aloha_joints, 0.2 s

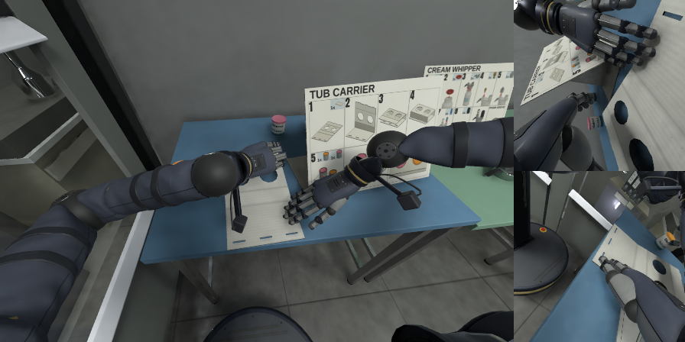R joints -40 122 28 127 128 -42 -58, 369 -215 5, 2 -14 -99, -5 99 -14, 30, tips 55 104 74, 27 144 97, 4 153 102, -18 145 97, -40 121 87. L joints 68 22 -69 126 27 -82 -2, 494 -35 87, 74 15 -66, -22 97 -3, 96, tips 15 30 112, 21 -123 112, 4 -124 114, -12 -124 110, -28 -117 92. Torso joints 524. Base. Camera 129 -7 437, 70 -7 -71, -9 -100 0
[1.185, 0.379, -1.208, 2.202, 0.479, -1.428, -0.028, 1.00, 0.015, 0.030, 0.112, 0.021, -0.123, 0.112, 0.004, -0.124, 0.114, -0.012, -0.124, 0.110, -0.028, -0.117, 0.092, -0.704, 2.136, 0.482, 2.210, 2.228, -0.739, -1.005, 0.31, 0.055, 0.104, 0.074, 0.027, 0.144, 0.097, 0.004, 0.153, 0.102, -0.018, 0.145, 0.097, -0.040, 0.121, 0.087, 0.524, 0.000, 0.000, 0.000]

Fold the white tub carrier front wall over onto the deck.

[1.213, 0.317, -1.151, 2.133, 0.536, -1.544, 0.057, 1.00, 0.015, 0.021, 0.118, 0.021, -0.113, 0.120, 0.004, -0.113, 0.122, -0.012, -0.113, 0.118, -0.028, -0.111, 0.097, -0.709, 2.199, 0.462, 2.205, 2.194, -0.727, -0.950, 0.16, 0.055, 0.104, 0.074, 0.027, 0.144, 0.097, 0.000, 0.131, 0.121, -0.018, 0.145, 0.097, -0.040, 0.123, 0.084, 0.523, 0.000, 0.000, 0.000]
